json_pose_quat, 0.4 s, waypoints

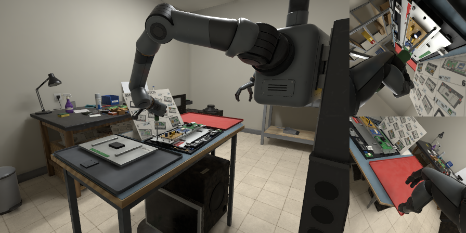R 469 -516 184, 0 0 -100, 84 54 0, 63, tips 16 7 123, 27 86 125, 6 86 125, -16 86 121. L 643 165 171, 84 -51 -21, 55 74 39, 0, tips 23 -35 94, 25 -41 68, 6 -39 66, -13 -36 59. Base. Camera -164 803 370, 70 -68 -22, -70 -72 -1
{"right": {"position": [0.469, -0.516, 0.184], "rotation": [0.000, 0.477, 0.879, 0.001], "gripper": 0.063, "thumb": [0.016, 0.007, 0.123], "index": [0.027, 0.086, 0.125], "middle": [0.006, 0.086, 0.125], "ring": [-0.016, 0.086, 0.121]}, "left": {"position": [0.643, 0.165, 0.171], "rotation": [0.626, 0.358, 0.691, -0.043], "gripper": 0.000, "thumb": [0.023, -0.035, 0.094], "index": [0.025, -0.041, 0.068], "middle": [0.006, -0.039, 0.066], "ring": [-0.013, -0.036, 0.059]}, "base": [0.000, 0.000, 0.000]}

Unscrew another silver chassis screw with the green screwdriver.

{"right": {"gripper": 0.062, "thumb": [0.017, 0.008, 0.123], "index": [0.027, 0.085, 0.125], "middle": [0.006, 0.087, 0.125]}, "left": {"position": [0.654, 0.182, 0.169], "rotation": [0.629, 0.242, 0.737, 0.056], "thumb": [0.023, -0.036, 0.094], "index": [0.024, -0.041, 0.066], "middle": [0.006, -0.040, 0.060], "ring": [-0.013, -0.037, 0.058]}}
